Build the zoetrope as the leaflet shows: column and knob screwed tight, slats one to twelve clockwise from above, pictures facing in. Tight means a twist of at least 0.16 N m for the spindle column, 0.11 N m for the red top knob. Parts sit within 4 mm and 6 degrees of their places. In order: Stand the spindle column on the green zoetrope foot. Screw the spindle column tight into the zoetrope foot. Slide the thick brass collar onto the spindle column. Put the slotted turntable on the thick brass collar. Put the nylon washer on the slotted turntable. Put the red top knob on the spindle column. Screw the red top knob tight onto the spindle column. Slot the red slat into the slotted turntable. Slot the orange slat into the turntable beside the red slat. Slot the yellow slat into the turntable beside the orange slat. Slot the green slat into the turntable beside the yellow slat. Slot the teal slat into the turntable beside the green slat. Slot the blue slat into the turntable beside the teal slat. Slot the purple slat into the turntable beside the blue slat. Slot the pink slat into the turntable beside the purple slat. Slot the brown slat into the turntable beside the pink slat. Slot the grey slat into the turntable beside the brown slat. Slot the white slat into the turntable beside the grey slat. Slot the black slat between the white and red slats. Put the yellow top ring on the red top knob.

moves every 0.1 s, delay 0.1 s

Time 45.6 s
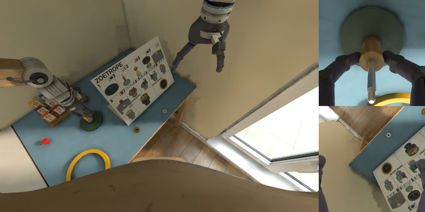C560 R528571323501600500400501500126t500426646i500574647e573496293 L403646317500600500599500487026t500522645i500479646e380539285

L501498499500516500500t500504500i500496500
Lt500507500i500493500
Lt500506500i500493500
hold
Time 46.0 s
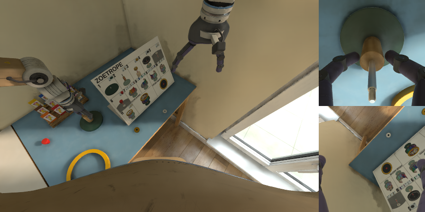C560 R528571323501600500400501500126t500426646i500574647e573496293 L403646318500600500593500464038t500528645i500473646e381538285

L501498499500495500500
L500498499500476500500t500500501
L500499498500457500500i500500501
L501499498501448500500
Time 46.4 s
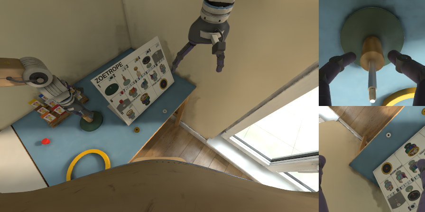C560 R528571323500600500400500500126t500426646i500574647e573496293 L403646318500600500599500486044t500531646i500470646e380539285

L501498499500448500500
L501498499500448500500
L501498499500446500500
L501499499500447500500
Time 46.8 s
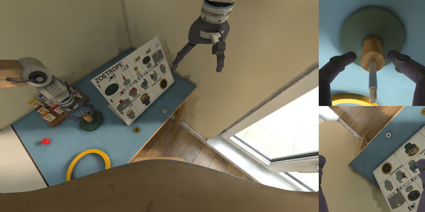C560 R528571323501600500400501500126t500426646i500574647e573496293 L403646317500600500581500559044t500530646i500470647e378542283

L501499500500448500500
L501498499500448500500
L501498498500448500500
L501498499500448500500
